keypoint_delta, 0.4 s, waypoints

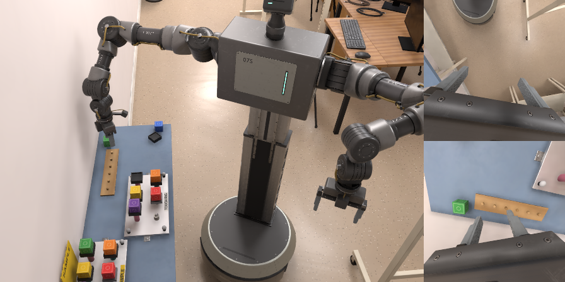R -435 1222 1261, 0 100 0, 50 0 -86, 54. L 396 988 710, 0 100 0, 93 0 -38, 110. Base. Camera 1359, 1 70 72, 100 -2 0

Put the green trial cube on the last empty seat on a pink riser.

R453554606524500508475499490 L500500500 B500500500
